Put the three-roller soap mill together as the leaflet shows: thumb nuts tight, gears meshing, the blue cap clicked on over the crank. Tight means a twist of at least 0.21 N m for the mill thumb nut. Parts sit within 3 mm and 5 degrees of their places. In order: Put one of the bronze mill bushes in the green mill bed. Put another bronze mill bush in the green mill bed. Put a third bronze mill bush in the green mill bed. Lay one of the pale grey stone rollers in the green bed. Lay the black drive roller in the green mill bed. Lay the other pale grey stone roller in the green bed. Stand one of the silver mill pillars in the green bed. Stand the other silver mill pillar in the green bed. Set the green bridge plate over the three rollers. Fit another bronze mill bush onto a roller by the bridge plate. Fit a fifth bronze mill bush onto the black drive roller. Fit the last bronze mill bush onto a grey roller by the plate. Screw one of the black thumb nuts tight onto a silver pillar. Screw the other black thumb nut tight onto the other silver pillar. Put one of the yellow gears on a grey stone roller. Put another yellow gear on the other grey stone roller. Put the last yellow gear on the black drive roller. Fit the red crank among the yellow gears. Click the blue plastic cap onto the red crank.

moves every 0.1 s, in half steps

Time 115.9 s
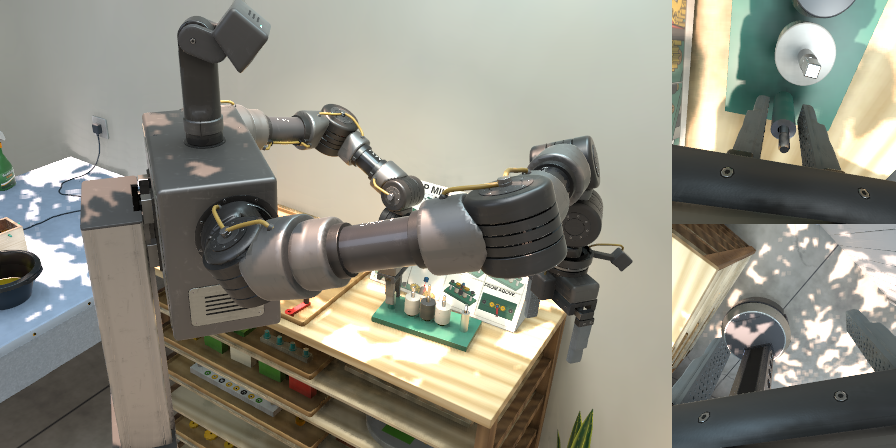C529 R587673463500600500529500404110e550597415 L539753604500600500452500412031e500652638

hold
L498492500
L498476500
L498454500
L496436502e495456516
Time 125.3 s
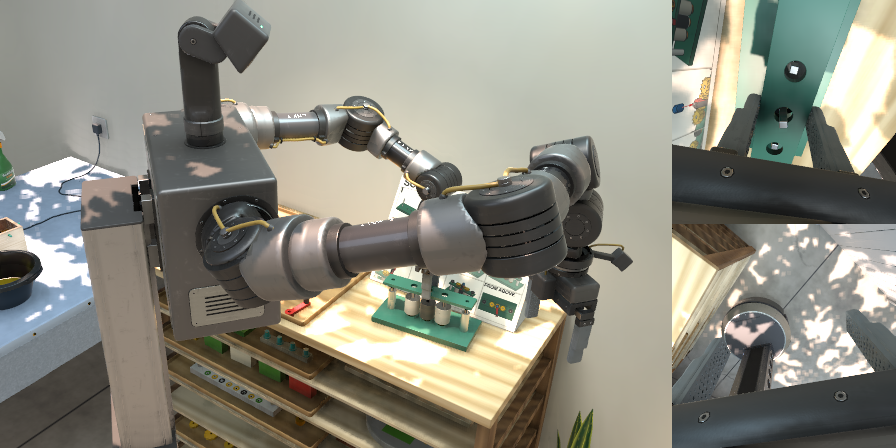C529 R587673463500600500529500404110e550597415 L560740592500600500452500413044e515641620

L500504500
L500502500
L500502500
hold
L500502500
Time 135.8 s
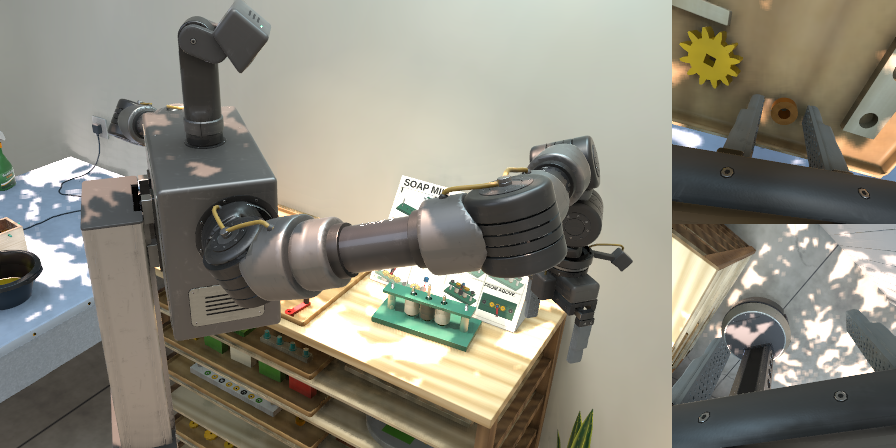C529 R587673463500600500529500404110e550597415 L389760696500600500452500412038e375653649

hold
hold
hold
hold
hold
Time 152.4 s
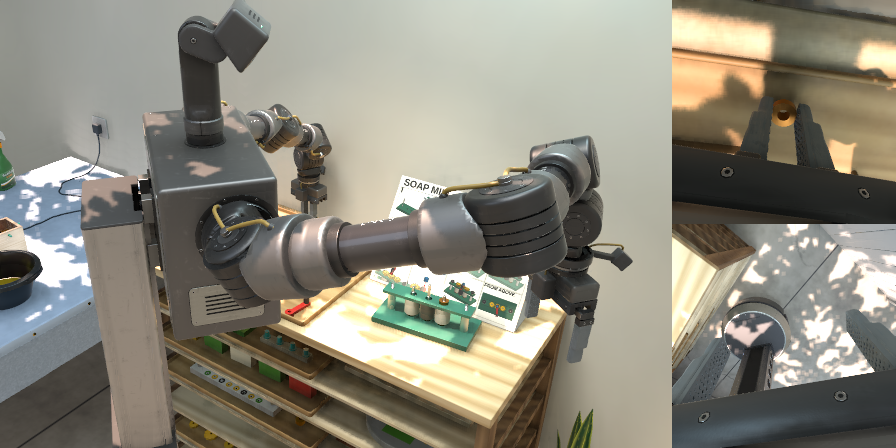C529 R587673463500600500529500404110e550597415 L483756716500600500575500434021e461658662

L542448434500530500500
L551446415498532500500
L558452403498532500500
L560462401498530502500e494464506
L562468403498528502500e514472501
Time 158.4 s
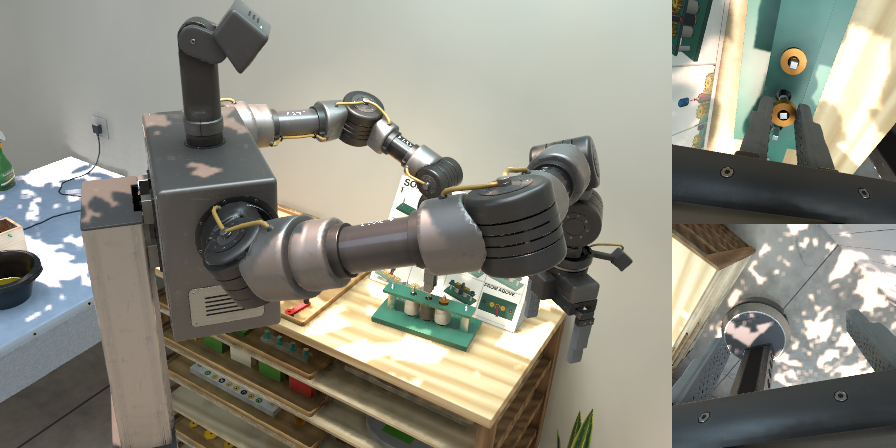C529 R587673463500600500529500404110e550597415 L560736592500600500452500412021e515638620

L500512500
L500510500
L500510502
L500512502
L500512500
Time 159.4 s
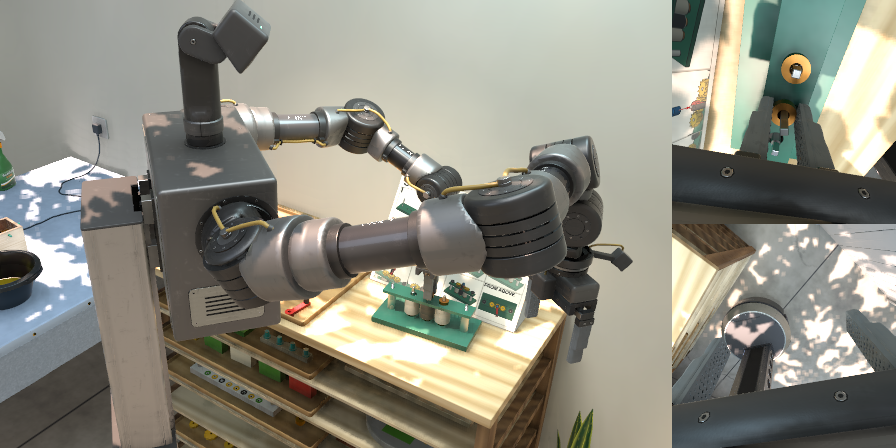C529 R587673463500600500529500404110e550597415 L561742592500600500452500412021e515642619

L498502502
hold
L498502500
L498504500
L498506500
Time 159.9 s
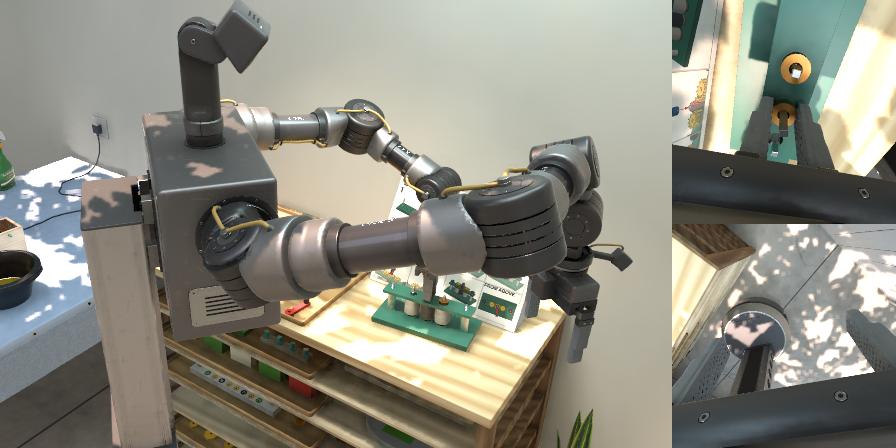C529 R587673463500600500529500404110e550597415 L560743592500600500452500412021e515643619

L500506500
L498506500
L498506500
hold
hold
L500502502500500500514
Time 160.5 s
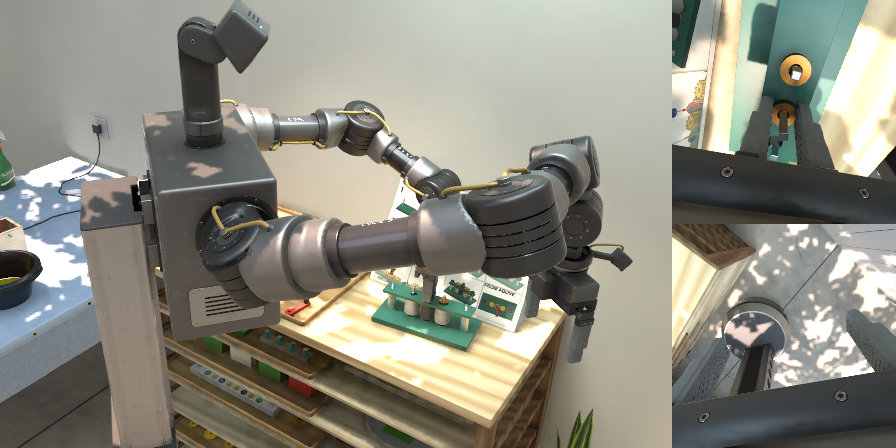C529 R587673463500600500529500404110e550597415 L560744592500600500452500412021e515644619

hold
hold
hold
L500490500
L500472500
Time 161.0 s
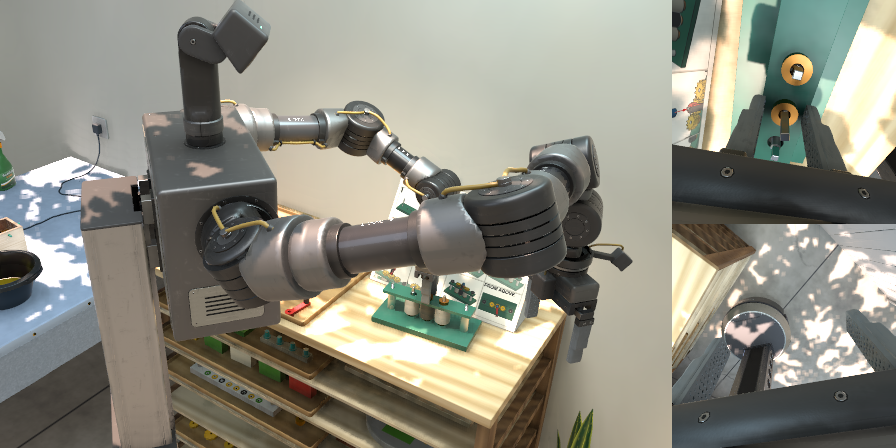C529 R587673463500600500529500404110e550597415 L560743592500600500452500412035e515644619

L496450500500498500500
L490434499500492500500e491450520
L465440510500482500500
L429460524500472500500
L400482538498466502504
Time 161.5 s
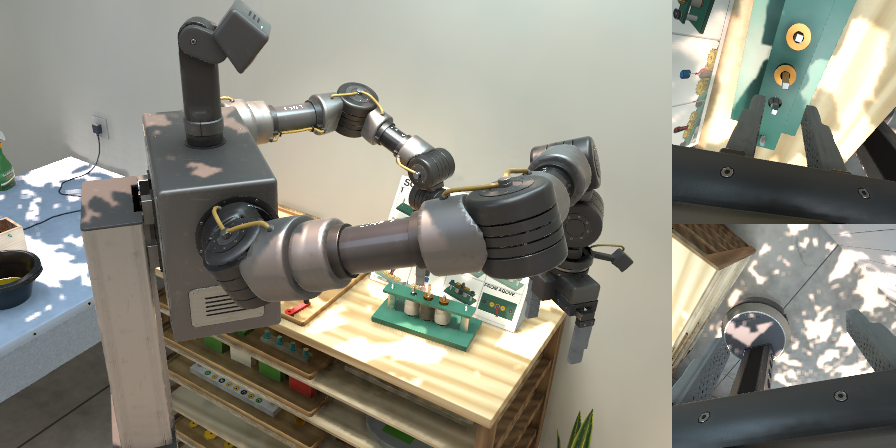C529 R587674462500600500529500404110e550597415 L553730594500600501463501407035e510635628

L391494544498466502500
L389504544500468502500
L390508540500470500500e430506570
L388508540500470500500e424506568
L390508540500472502500e420508564
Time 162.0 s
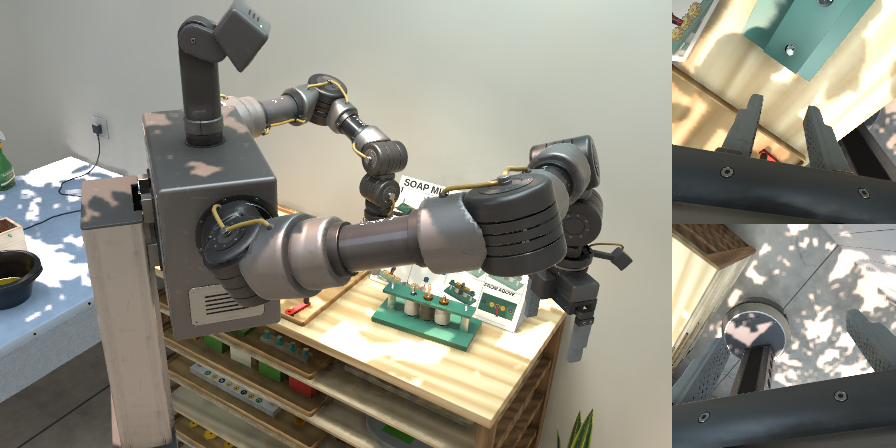C529 R587673463500600500529500404110e550597415 L525731605501600500490501400039e492636649

L389508542500474502503e417510559
L387508542500474500500e411508557
L388510540500474500500e409508551
L392510538498474502500e403506547
L392512538498474502495
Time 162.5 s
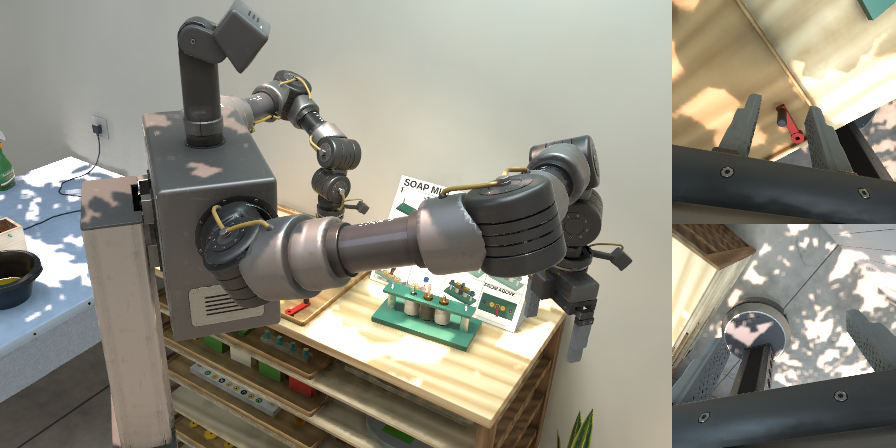C529 R587673463500600500529500404110e550597415 L497733616500600500514500401042e469638663

L390512538500474500500
L390514540500474500500
L392516540500474502506
L392518540500474502500
L390516538500474500500
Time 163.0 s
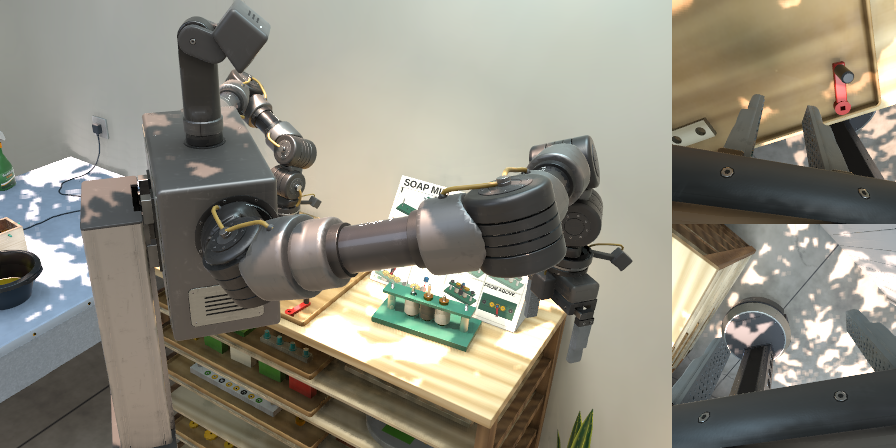C529 R587673463500600500529500404110e550597415 L469737626500600500537500407038e437640670

L386516538500474500500
L386516538500474500500
L388516540502474500500
L390516540500474500500e358468458
L392520540500472500500e369470451
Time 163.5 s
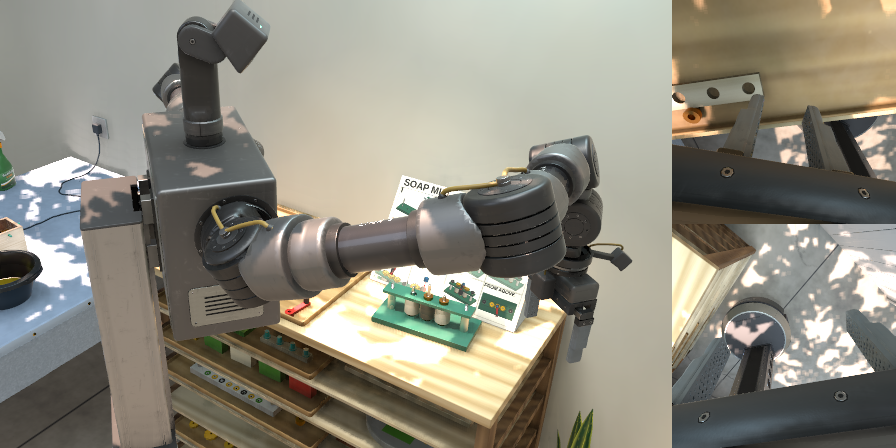C529 R587673463500600500529500404110e550597415 L440741636500600500557500418038e399635665

L394524538500470500500e385474447
L396526536500470500500e401478446
L400526536500470500500
L414526531500470500500
L433526524500470500500
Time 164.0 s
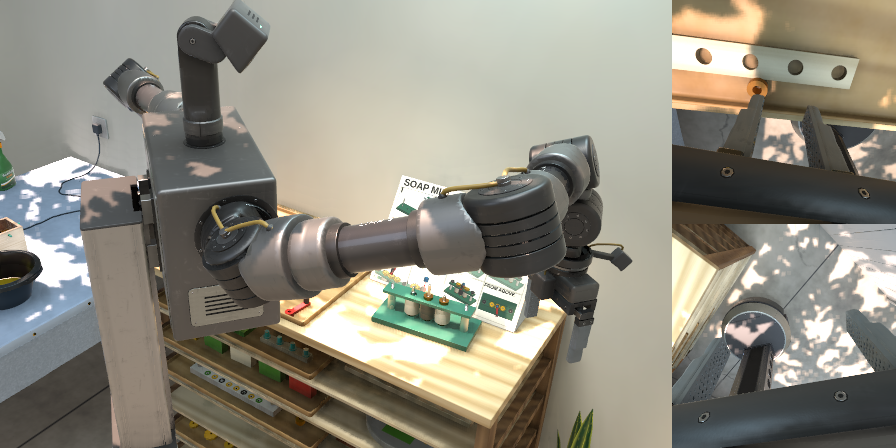C529 R587673463500600500529500404110e550597415 L414748645500600500577500436038e375629652

L457524514502476500500
L482522507
L496516502
hold
hold
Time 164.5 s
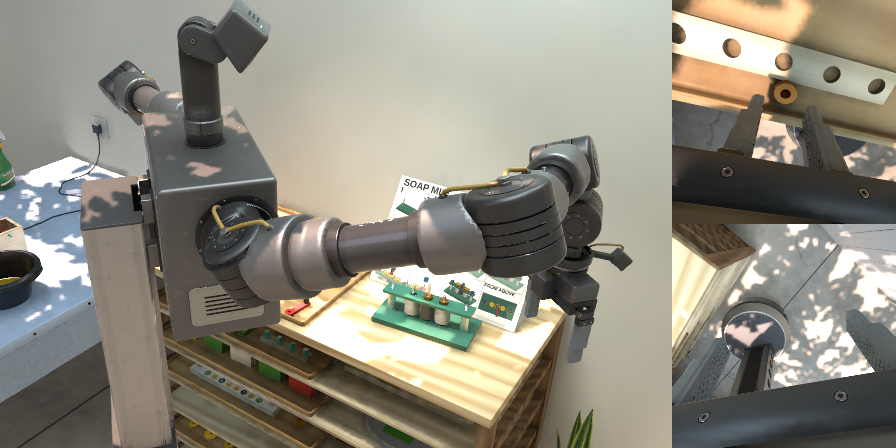C529 R587673463500600500529500404110e550597415 L409752647500600500583500444038e373631651

hold
L500506500
L502514500
L502524500e508518506
L500526502e517514513
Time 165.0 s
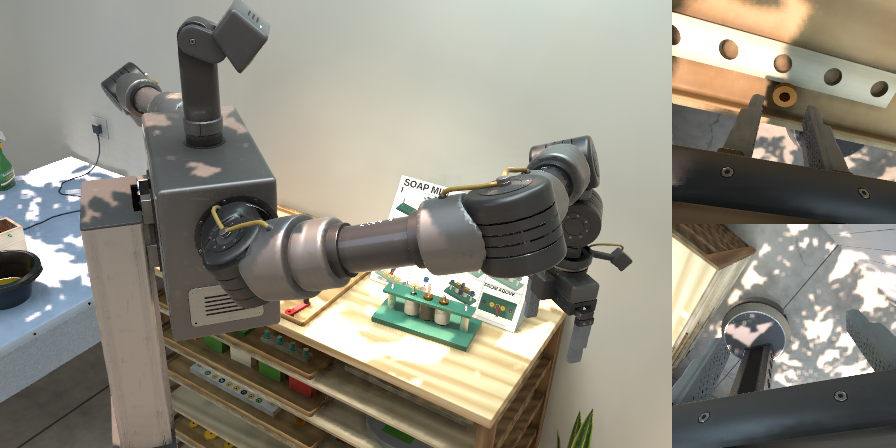C529 R587673463500600500529500404110e550597415 L409755647500600500583501444038e375633652

L500522506e550496535
L498520500e577486550
Re500498500 L500518494e568492540
L500512494e541502520
L500506498
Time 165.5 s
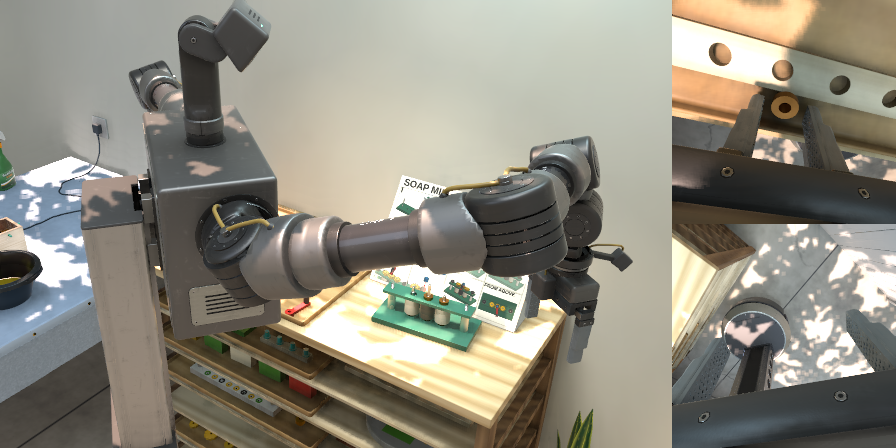C529 R587674463500600500529500404110e550597415 L409760647500600500583501444038e388632660

hold
hold
L500500500500500500475
hold
hold
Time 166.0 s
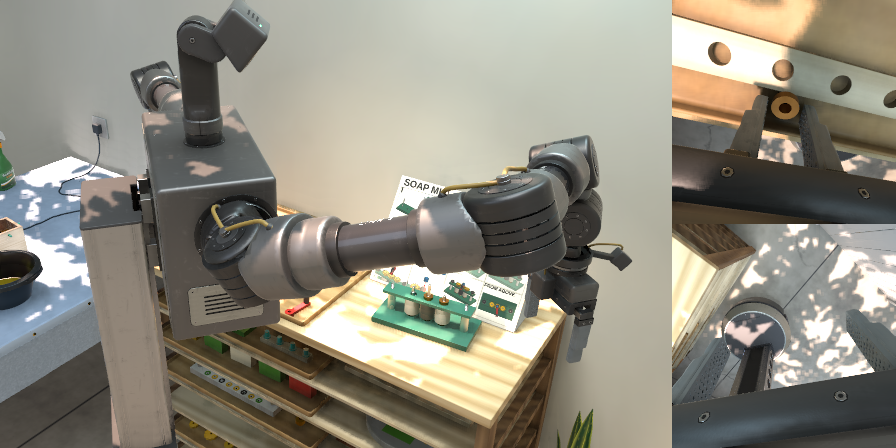C529 R587673463500600500529500404110e550597415 L409760647500600500583500444024e389632661

hold
hold
hold
Re500500502 L500486500e492488496
L502472498498502500500e486476491
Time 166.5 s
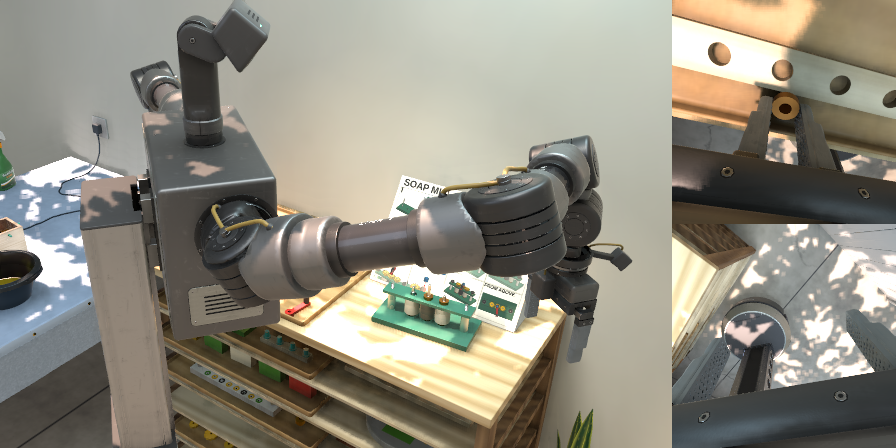C529 R587673463500600500529500404110e550597415 L409760647500600500583500444023e389631660

L512458493498510500500e490464493
L531448488498520500500e492468494
L557446479500528502500
L580448470498532502500
L594454465498532502500
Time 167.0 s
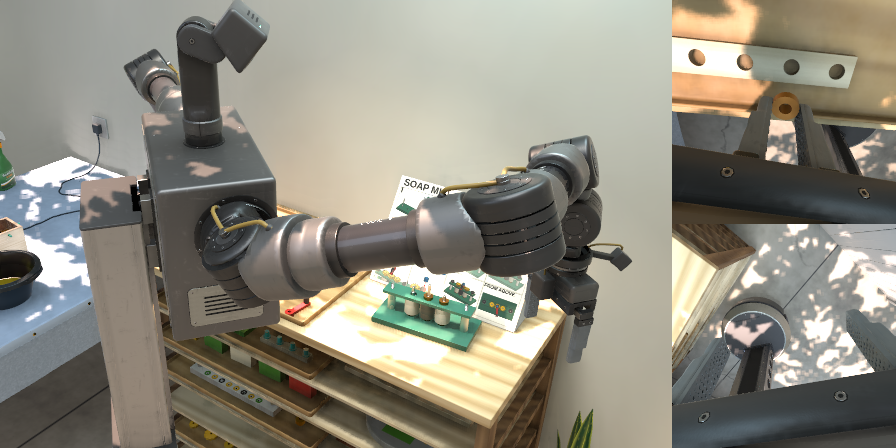C529 R587673463500600500529500404110e550597415 L419747643499600499572500430023e388625660

L600462466498530502500
L602468466498528502500
L602470468500528504500
L602470468500528504500
L602474466500526502500
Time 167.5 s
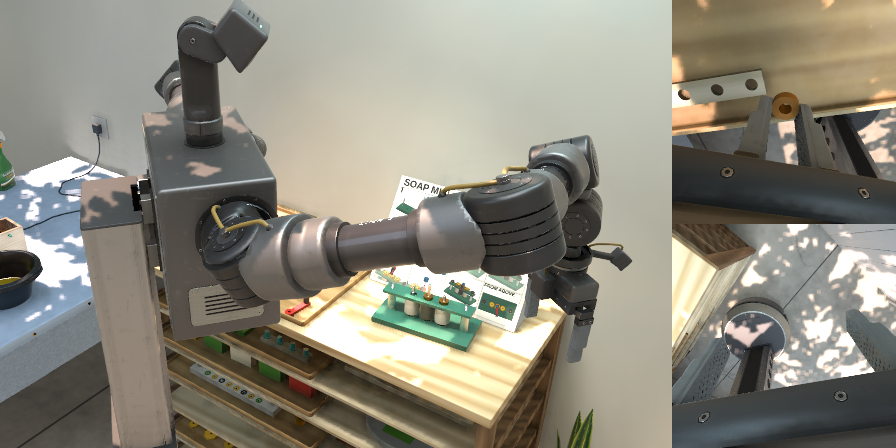C529 R587673463500600500529500404110e550597415 L445738634497600498551500414023e406635667

L604476466498526502500
L602478466498526502500e630534511
L604478464500526502500
L604478464500526502500e642506496
L604480462500526502500e643488488
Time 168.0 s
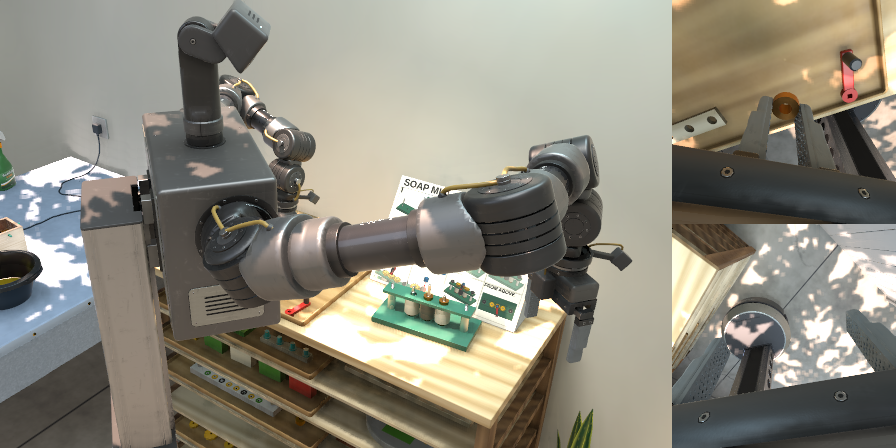C529 R587673463500600500529500404110e550597415 L471732625495600498530500405023e439643670

L606480464500528502500e643466478
L606480462500526502500e642452466
L606480462500526502500e630450459
L604482462500526502500e613466452
L602486464500526502500e605464446
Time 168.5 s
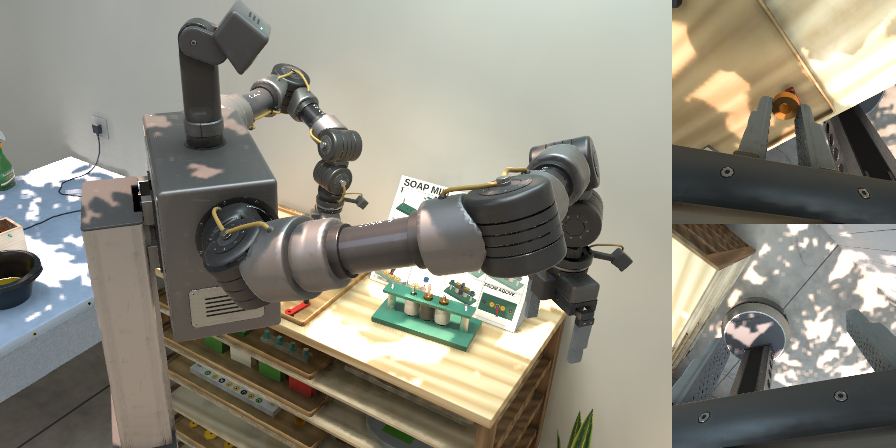C529 R587673463500600500529500404110e550597416 L499727616492600500507500400023e473633661

L604488464500528502500e599468443
L604488466500528502500e587480443
L606488464500528500500e579486440
L604490464500528500500e578488430
L604492464500530502500
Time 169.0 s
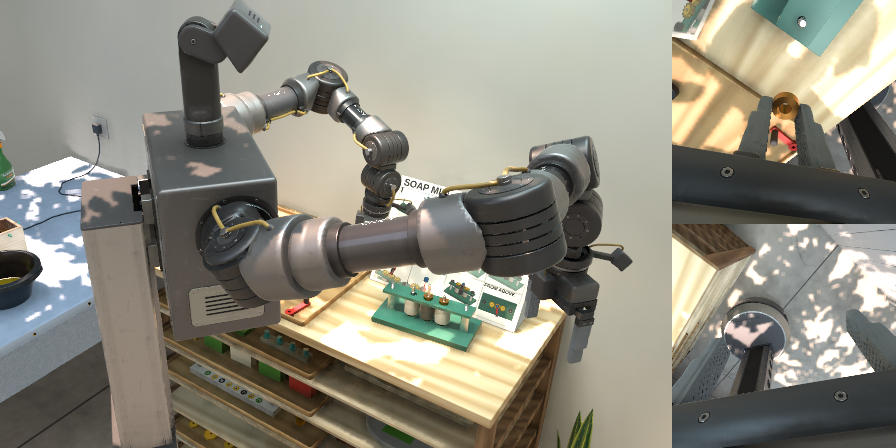C529 R587673463500600500529500404110e550597415 L526725606490600502482500402023e496627645

L602494466500530502500
L598500469502532502500
L588508473502532500500
L559520481502528500500
L531526490500520500500
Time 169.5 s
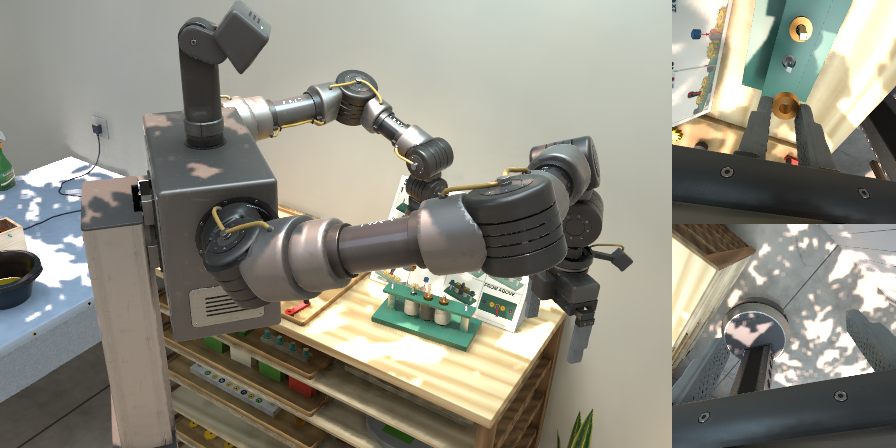C529 R587673463500600500529500404110e550597415 L549726599489599505456500410023e512628626

L508524498500510500500
L500516502500504498500
hold
hold
L500500498
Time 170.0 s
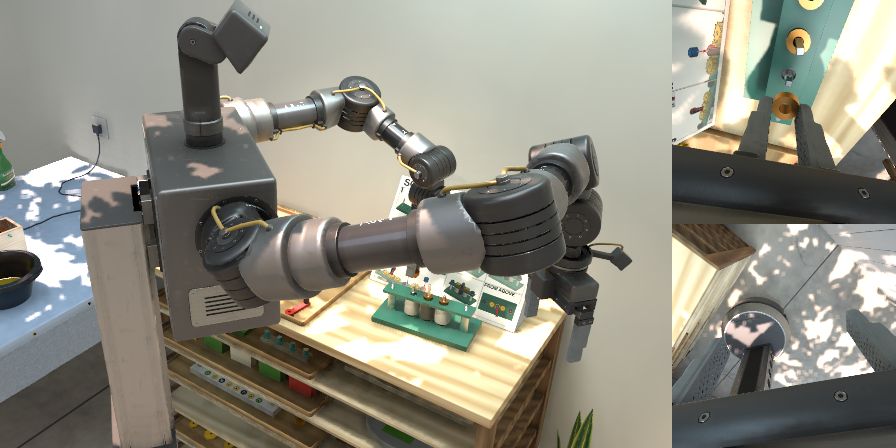C529 R587673463500600500529500404110e550597415 L550729599490599506452500412023e513631624

hold
hold
L498502500
L498506500500500502500
L500510500502500502500
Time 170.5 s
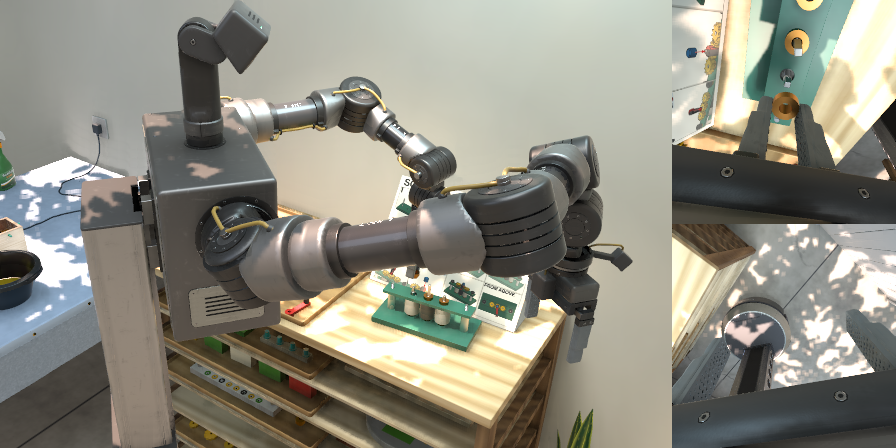C529 R587673463500600500529500404110e550597415 L550730598489599506452500412023e513631624

L500510500502500502500
L500512498
L498512498
L498510498
L498510500
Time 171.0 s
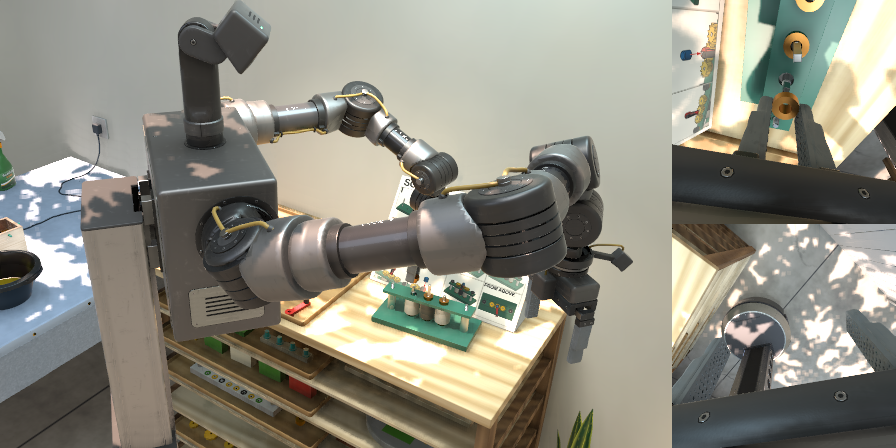C529 R587673463500600500529500404110e550597415 L550733598488599507452500412023e514633622

L500510500
L500510500
L500510500
L498512500
L498510500e506502494
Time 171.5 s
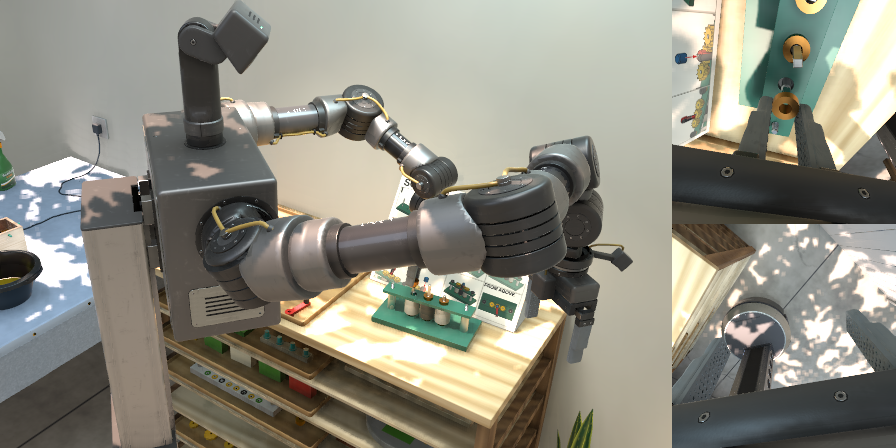C529 R587673463500600500529500404110e550597415 L550736598488599507452500412023e514635622

L500506500
hold
L500504500
hold
L500502500
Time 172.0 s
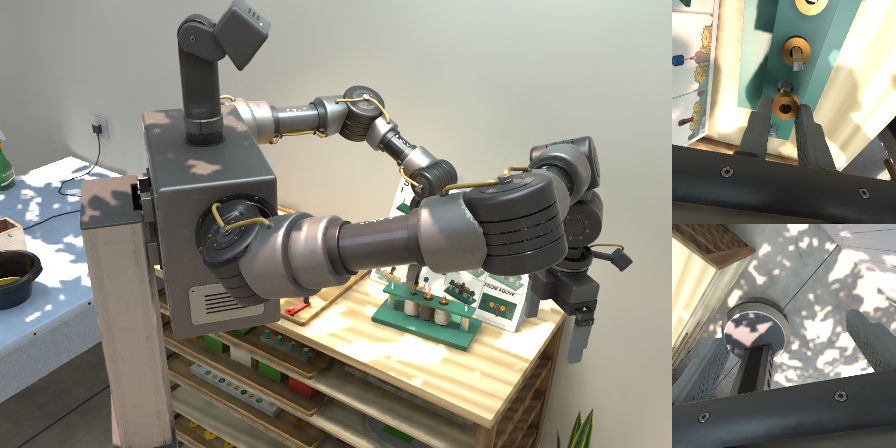C529 R587673463500600500529500404110e550596415 L550737598488599507452500412023e515636621

L500504500
L498506500
L498508502
L500510502
L500510502
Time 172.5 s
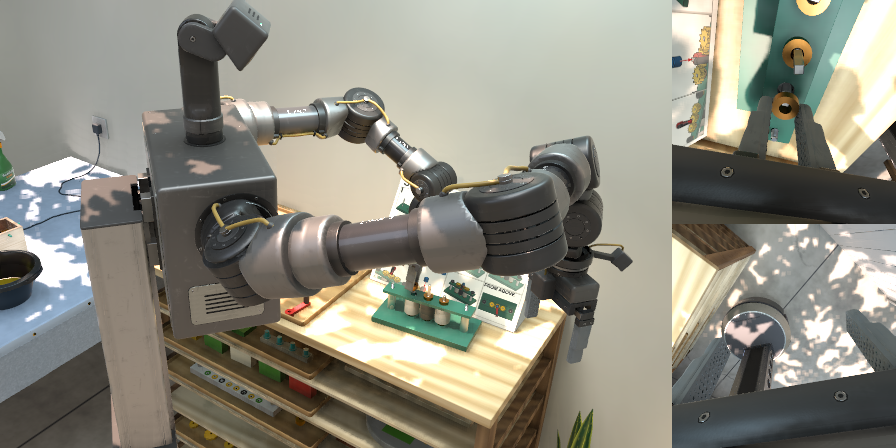C529 R587673463500600500529500404110e550596415 L550739598488599507452500412023e515637621

L500510500
L500510500
L500510500
L500508498
hold
